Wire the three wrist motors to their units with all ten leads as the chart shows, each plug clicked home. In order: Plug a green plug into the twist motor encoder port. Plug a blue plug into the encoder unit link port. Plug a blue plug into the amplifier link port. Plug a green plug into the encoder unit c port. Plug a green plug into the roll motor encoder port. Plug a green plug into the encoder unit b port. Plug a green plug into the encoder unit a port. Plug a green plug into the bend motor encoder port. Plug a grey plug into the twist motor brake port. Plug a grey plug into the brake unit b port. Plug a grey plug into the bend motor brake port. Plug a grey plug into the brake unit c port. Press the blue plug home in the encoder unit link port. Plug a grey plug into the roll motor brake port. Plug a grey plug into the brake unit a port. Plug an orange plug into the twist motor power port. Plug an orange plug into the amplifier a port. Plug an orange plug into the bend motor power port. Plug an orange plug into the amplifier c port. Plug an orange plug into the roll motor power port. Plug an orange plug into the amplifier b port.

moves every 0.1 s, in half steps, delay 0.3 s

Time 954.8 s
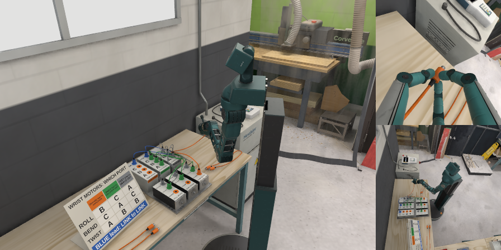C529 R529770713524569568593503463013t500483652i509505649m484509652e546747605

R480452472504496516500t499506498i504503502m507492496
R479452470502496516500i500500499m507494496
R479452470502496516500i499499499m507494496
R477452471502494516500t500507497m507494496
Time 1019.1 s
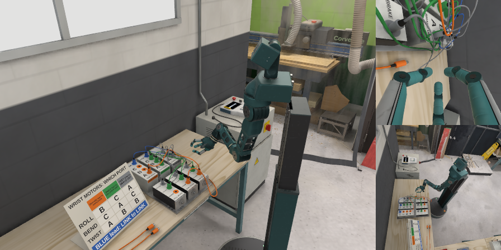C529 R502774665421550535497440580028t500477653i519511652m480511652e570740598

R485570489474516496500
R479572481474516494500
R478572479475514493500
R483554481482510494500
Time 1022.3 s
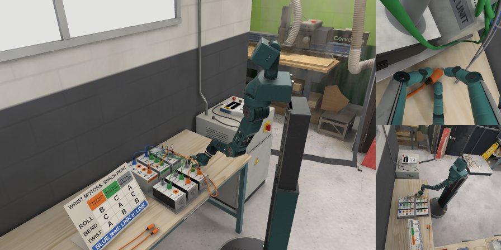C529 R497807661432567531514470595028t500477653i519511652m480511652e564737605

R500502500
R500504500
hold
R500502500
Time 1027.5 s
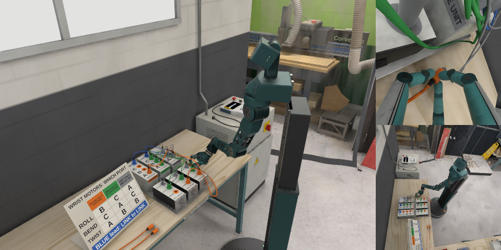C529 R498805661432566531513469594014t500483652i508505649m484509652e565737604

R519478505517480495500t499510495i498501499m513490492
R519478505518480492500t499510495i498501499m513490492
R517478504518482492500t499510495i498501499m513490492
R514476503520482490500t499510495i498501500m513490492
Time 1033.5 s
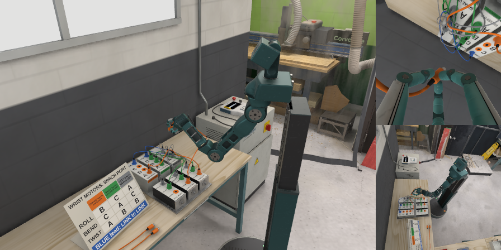C529 R466721645446563555430503428014t500482652i509505649m484509651e532729587

R443502487506482484500t499508497m509492495
R443506487507480486500t499507497m509493495
R443510489507478486500t499508497m509492495
R444510491506478484500t499509496i498499499m511491494
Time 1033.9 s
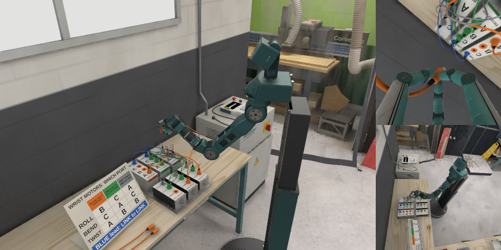C529 R453721642447566553441516421014t500482652i509505649m484509651e525724586

R444508491506478484500t499511495i496498497m513490492
R446512490507476486500t499512494i494497496m514489491
R447514492505476487500t500514493i493496495m516491491
R450518495505476487500t500516492i492495495m518490490
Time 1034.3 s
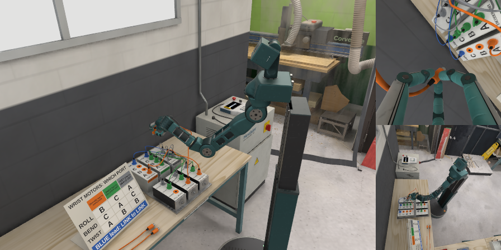C529 R441723639447570548456526414014t500482652i508505649m484509651e520720585

R453520496505476487500
R453524496504476488500
R455526495504476488500i493496496
R456528494504476490500
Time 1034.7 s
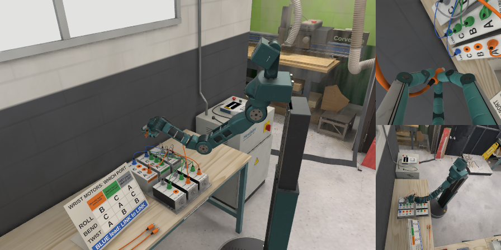C529 R430726637447574542475534409011t500483652i506503646m484509651e515715586

R458530493504474490500
R465526493501478491500
R476518495500484494500
R488510496501490497500
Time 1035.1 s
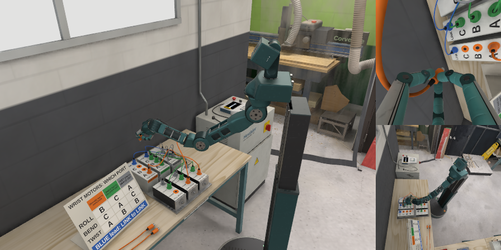C529 R420732636447577535494538408011t500483652i505503647m484509651e512710587

R496504500t500513494i496498498m516491492
Rt500511496i498499500m513493494
Rt500511495i498499499
hold
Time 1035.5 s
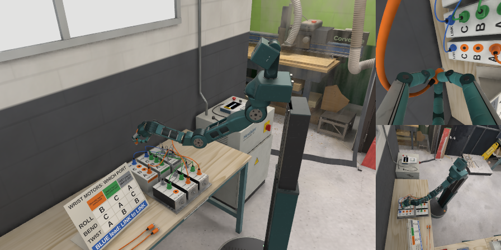C529 R414736635447580529508539408011t500483652i505503647m484509651e510707588

Rt500512495m514492493
hold
R499508498e499506498
R499522498e499520498
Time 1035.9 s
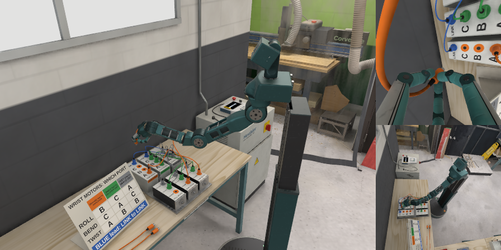C529 R414736635447580529508539408011t500483652i506503647m484509652e510707588

R500536500t500511495i498499500m513492494e500534500
R500548500i499499500e500542500
R500552500t500510495m513493494e500544500
R500546500e500542500
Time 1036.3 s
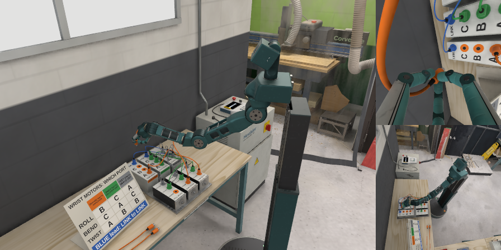C529 R414738634447580529508539408011t500483653i506503647m484509652e510709588

R500538500e500540500
R500538500t500510496m512493495e500540500
R500538500e498540501
R500538500i500500501e500540500
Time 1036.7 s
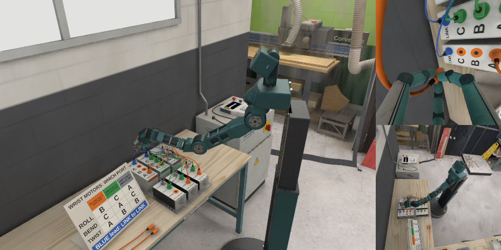C529 R414749635447580529508539408011t500483653i505503647m484509652e510718588

R500540500e500540500
R500540500t500509496i501500501m511494495e500540500
R502534499e498540501
R502522499t500508497i501501501m510494496e498536501
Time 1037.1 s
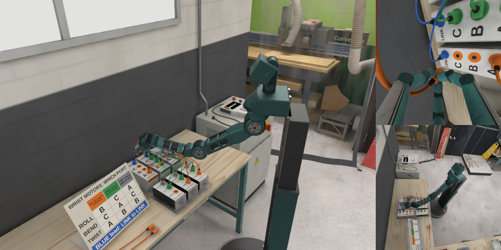C529 R414757635447580529508539408011t500483653i506503648m483510653e510726588

Rt500507497i502501501m509495496
Ri502501501
Rt500506498i503502502m507496497
hold
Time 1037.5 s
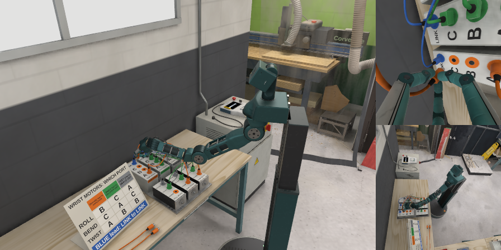C529 R414764635447580529508539408012t500484653i506504649m483510653e510735588

Ri502501501
hold
hold
hold
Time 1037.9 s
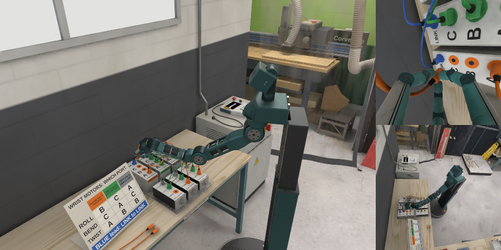C529 R414764634447580529508539408014t500483653i509505650m483510653e510735588

R500504500499500498500t500507497i499499499m509495496
R499508498498500494500t500508497i498499499m510494496
R498510496497500493500i498499499
R498510496497500493500i498499499
R499512498497500493500
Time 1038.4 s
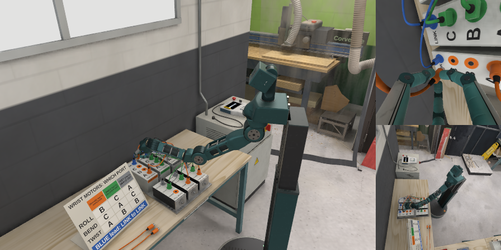C529 R414765634448580529508538408015t500484654i509505650m483510653e510735588

R499510498497500493500
R499510498499500492500
R501510497i500500501m510494496
R499510498499500498500
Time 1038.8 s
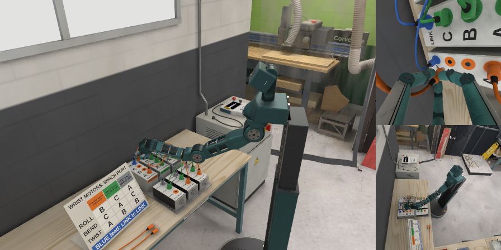C529 R414767634452584527510536407013t500484654i507504649m483510654e508732588

R500510500
R501510502
R503512501i501500500m509495496
R501512502t500506497
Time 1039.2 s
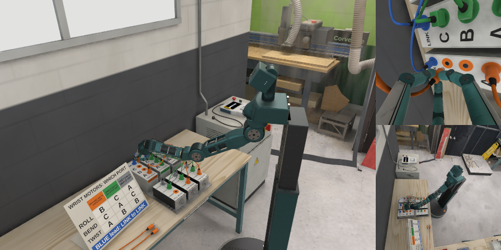C529 R414770633455585526511535407013t500484653i508504650m482510654e506730588

R500510500
R500510500
R500510500
R500508500
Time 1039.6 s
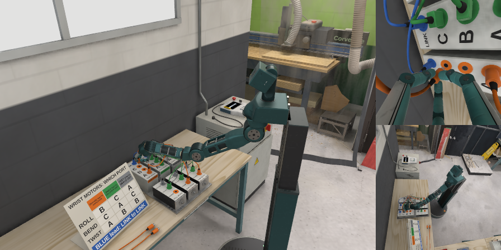C529 R414772634455585526511535407014t500484653i508505650m482510654e506730589

R499506498
R499506498t500507498m510494496
R500506500
Rt500507497
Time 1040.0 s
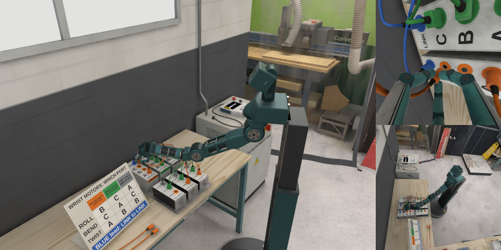C529 R414774634455585526511535407014t500484653i508505650m482510654e506730589

hold
R500500500m509495496
hold
hold
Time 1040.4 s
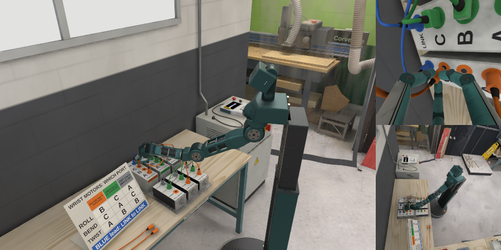C529 R414775634455585526511535407014t500485654i508505650m482510654e506730589

R499500498
R499502498
R499502498
R497502499
hold
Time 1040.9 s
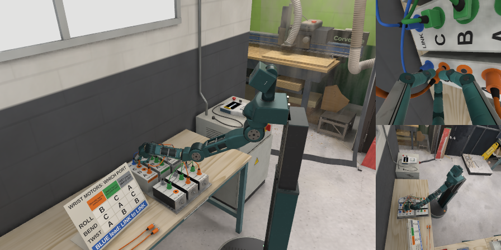C529 R414775633455585526511535407014t500485653i508505650m482510654e506730588

R500502500
hold
R503502501
R503502501
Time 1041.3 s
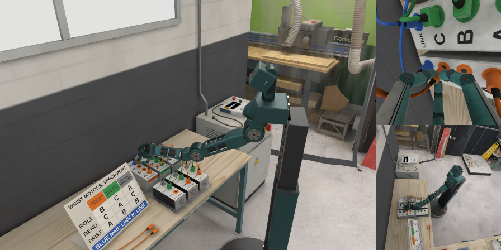C529 R413776633455585526511535407014t500485653i508505650m482510654e506729588

hold
R500502500
R499502498
R499502498
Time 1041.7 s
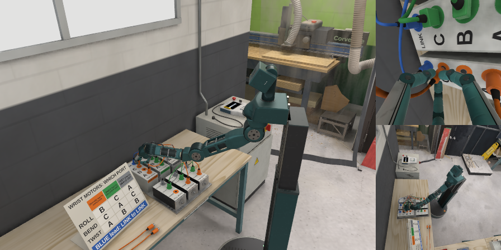C529 R414776633455585526511535407014t500485653i508505650m482510654e506730588

R500502500
R502502499
R502504499
hold
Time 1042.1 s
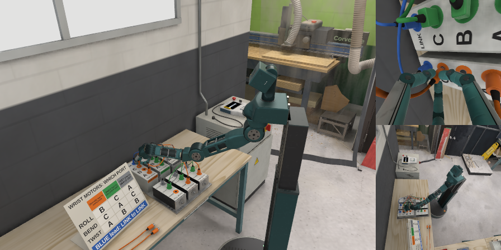C529 R414777633455585526511535407014t500485653i508505650m482510654e506730588

hold
R500504500
hold
R500504500
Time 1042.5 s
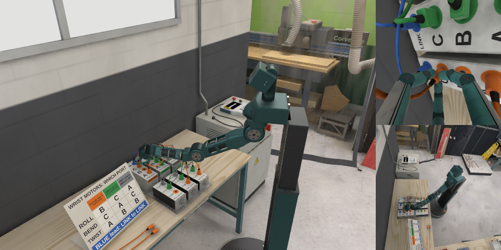C529 R414777633455585526511535407014t500485653i508505650m482510654e506730588

R500504500t500507497i499499499m511494495
Rt500508497i498499499m512493495
Rt500509496i497498498m513493494
R500504500t500510496i497498498m514492493
Ri497498498m515492493
Rt500511495i496498498m516491492
Rt500516492i491495495m522487488
Rt500519490i488493492m525485485
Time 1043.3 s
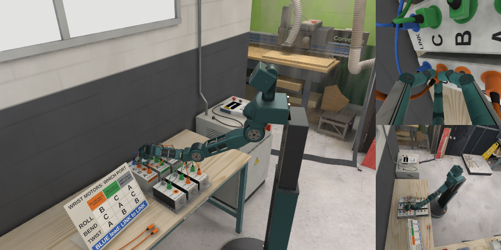C529 R414778633455585526511535407011t500485653i506503649m482510654e506730588

hold
hold
hold
R498504501
R499506503
